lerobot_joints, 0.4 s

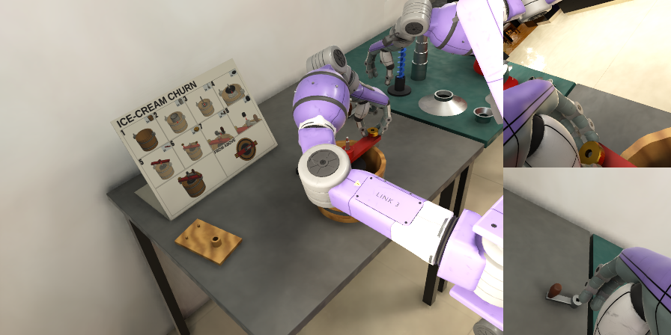R joints 136 47 -77 84 -115 86 -131, 661 -269 961, 0 0 -100, 97 -26 0, 47, tips 15 16 124, 24 77 125, 7 78 125, -10 40 66. L joints 131 13 -72 67 119 -90 -57, 526 -58 945, 0 -1 -100, 46 89 -1, 19, tips 15 -29 124, 24 -64 125, 5 -63 125, -10 -43 55. Torso joints 248. Base. Camera -19 678 1557, 66 -44 -61, -64 -76 -14
{"right_j1.pos": 135.8, "right_j2.pos": 47.2, "right_j3.pos": -77.2, "right_j4.pos": 84.3, "right_j5.pos": -114.7, "right_j6.pos": 86.1, "right_j7.pos": -130.6, "right_grip.pos": 49, "right_thumb_x.pos": 15.1, "right_thumb_y.pos": 15.7, "right_thumb_z.pos": 124.1, "right_index_x.pos": 24.1, "right_index_y.pos": 77.1, "right_index_z.pos": 125.0, "right_middle_x.pos": 6.6, "right_middle_y.pos": 77.8, "right_middle_z.pos": 125.2, "right_ring_x.pos": -10.2, "right_ring_y.pos": 40.1, "right_ring_z.pos": 66.0, "left_j1.pos": 131.0, "left_j2.pos": 12.8, "left_j3.pos": -71.7, "left_j4.pos": 67.5, "left_j5.pos": 118.9, "left_j6.pos": -90.0, "left_j7.pos": -57.3, "left_grip.pos": 20, "left_thumb_x.pos": 15.0, "left_thumb_y.pos": -29.3, "left_thumb_z.pos": 124.0, "left_index_x.pos": 24.2, "left_index_y.pos": -64.1, "left_index_z.pos": 125.0, "left_middle_x.pos": 5.5, "left_middle_y.pos": -63.2, "left_middle_z.pos": 124.7, "left_ring_x.pos": -10.1, "left_ring_y.pos": -42.9, "left_ring_z.pos": 55.5, "t1.pos": 248.2, "forward.pos": 0.0, "left.pos": 0.0, "turn_left.pos": 0.0}

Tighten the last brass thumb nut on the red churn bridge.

{"right_j1.pos": 135.7, "right_j2.pos": 47.3, "right_j3.pos": -77.2, "right_j4.pos": 84.3, "right_j5.pos": -114.7, "right_j6.pos": 86.1, "right_j7.pos": -130.6, "right_grip.pos": 49, "right_thumb_x.pos": 15.2, "right_thumb_y.pos": 15.8, "right_thumb_z.pos": 124.1, "right_index_x.pos": 24.1, "right_index_y.pos": 76.7, "right_index_z.pos": 124.9, "right_middle_x.pos": 6.6, "right_middle_y.pos": 77.9, "right_middle_z.pos": 125.2, "right_ring_x.pos": -10.2, "right_ring_y.pos": 40.1, "right_ring_z.pos": 66.1, "left_j1.pos": 131.2, "left_j2.pos": 12.5, "left_j3.pos": -71.9, "left_j4.pos": 67.2, "left_j5.pos": 118.8, "left_j6.pos": -90.3, "left_j7.pos": -57.2, "left_grip.pos": 26, "left_thumb_x.pos": 14.9, "left_thumb_y.pos": -25.8, "left_thumb_z.pos": 124.2, "left_index_x.pos": 24.0, "left_index_y.pos": -67.5, "left_index_z.pos": 125.2, "left_middle_x.pos": 5.5, "left_middle_y.pos": -66.5, "left_middle_z.pos": 124.9, "left_ring_x.pos": -10.1, "left_ring_y.pos": -42.7, "left_ring_z.pos": 55.7, "t1.pos": 248.2, "forward.pos": 0.2, "left.pos": 0.0, "turn_left.pos": 0.0}
